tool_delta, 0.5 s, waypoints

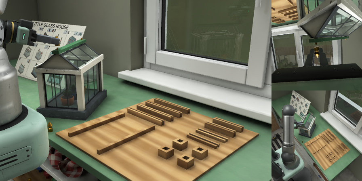R -264 162 986, 84 27 48, -50 0 87, 14. Camera 1209, 0 32 95, 100 0 0

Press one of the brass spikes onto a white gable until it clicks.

R508500501500500500486
